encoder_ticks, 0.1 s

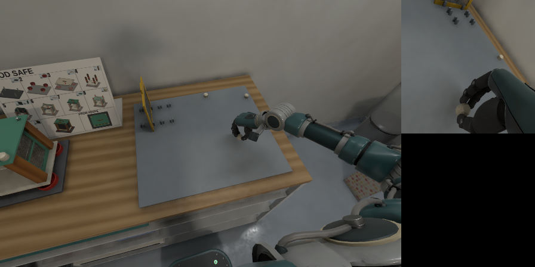R joints 21 64 -42 96 67 -38 -6, 505 -300 65, 0 0 -100, 88 47 0, 15, tips 15 31 124, 24 61 125, 6 61 125, -10 42 56, -22 42 51. Torso joints 847. Base. Head -16 55. Camera 122 -25 708, 56 -16 -82, -27 -96 0
2283,2781,1567,3144,2812,1617,1975,15,15,31,124,24,61,125,6,61,125,-10,42,56,-22,42,51,847,0,0,2048,1867,2670

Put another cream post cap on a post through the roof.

2284,2781,1567,3144,2813,1617,1974,0,16,38,122,23,57,124,6,56,123,-11,43,56,-21,41,51,847,0,0,2048,1868,2670
